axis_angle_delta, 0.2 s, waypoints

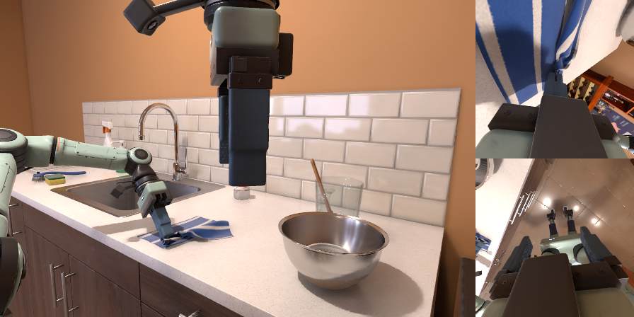R 296 24 273, 0 0 -100, 0 -100 0, 94. L 179 459 23, 39 -59 -71, 39 -59 71, 2. Camera 258 -250 317, 14 98 -15, 99 -14 1

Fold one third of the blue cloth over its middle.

right position: 0.0 0.0 0.0
left position: -1.5 -1.1 -0.5; rotation: -0.02 0.02 1.00 8.9; gripper: 0.0
